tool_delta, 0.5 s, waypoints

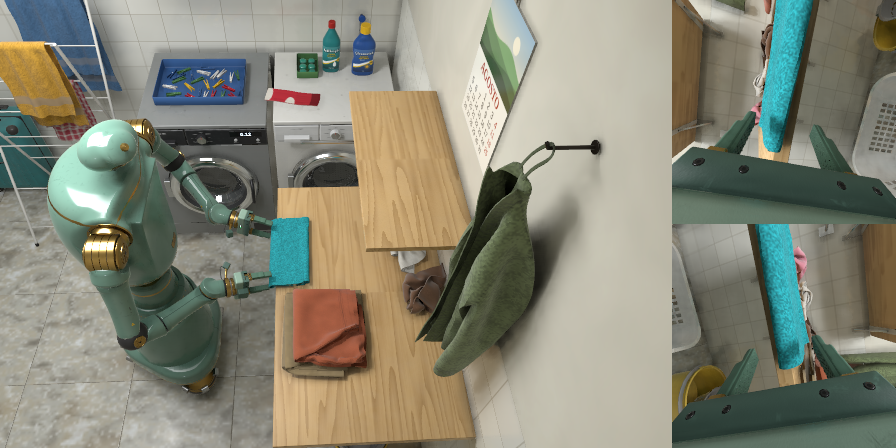R -199 1600 948, 94 17 31, 16 -99 5, 76. L -212 1600 1182, 96 17 -20, -17 98 4, 76. Base. Camera 2450, 3 80 60, 100 -3 0

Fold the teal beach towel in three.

R499505513500500500457 L498494512500500500456 B500500500
